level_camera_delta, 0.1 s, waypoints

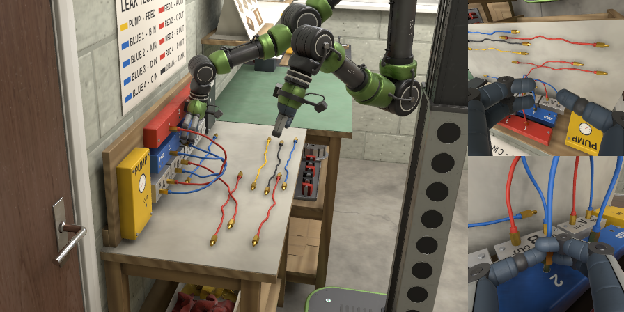R -128 636 1547, -20 81 -55, -8 -57 -82, 0, tips 0 -8 127, 12 -3 126, -12 13 133. L 124 471 1249, -15 90 42, -35 35 -87, 24, tips 0 21 130, 12 -20 131, -12 -20 131. Base. Camera 1614, 1 40 92, 100 -2 0

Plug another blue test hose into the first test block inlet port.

R487498503499501504500t500509494i500497498m500487492 L498501500499500500499t500500500i500499500m500500500 B500500500
